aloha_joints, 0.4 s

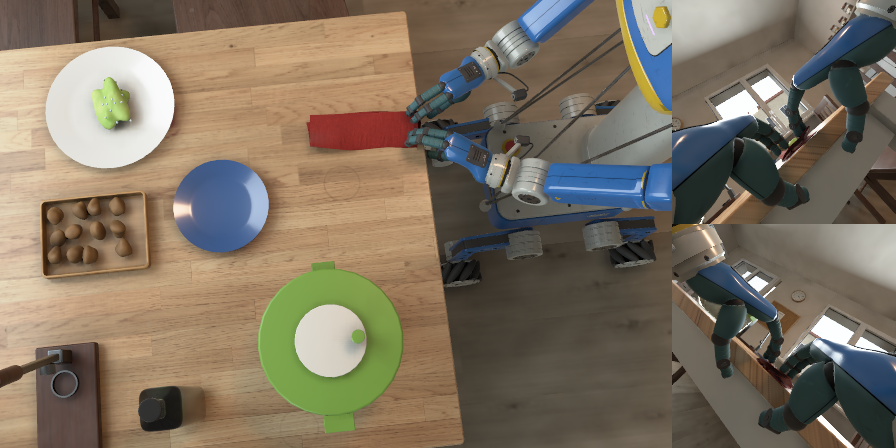R joints -17 6 -29 68 -1 36 -2, 390 -29 745, 69 32 -64, 58 28 77, 60, tips 15 9 125, 21 84 126, 4 85 125. L joints -17 4 -26 68 -8 36 3, 400 36 745, 69 -33 -64, -58 28 -76, 60, tips 15 -9 125, 22 -85 126, 4 -85 125. Torso joints 751. Base. Camera 620 470 2160, -2 -21 -98, -99 11 0
[-0.298, 0.073, -0.448, 1.182, -0.131, 0.629, 0.052, 0.63, 0.015, -0.009, 0.125, 0.022, -0.085, 0.126, 0.004, -0.085, 0.125, -0.304, 0.096, -0.510, 1.190, -0.018, 0.635, -0.039, 0.63, 0.015, 0.009, 0.125, 0.021, 0.084, 0.126, 0.004, 0.085, 0.125, 0.751, 0.000, 0.000, 0.000]

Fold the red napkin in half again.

[-0.261, 0.050, -0.431, 1.091, -0.125, 0.676, 0.041, 0.58, 0.015, -0.013, 0.125, 0.021, -0.081, 0.125, 0.004, -0.083, 0.125, -0.265, 0.079, -0.502, 1.102, -0.015, 0.678, -0.038, 0.58, 0.015, 0.014, 0.125, 0.021, 0.082, 0.125, 0.004, 0.083, 0.125, 0.751, 0.000, 0.000, 0.000]
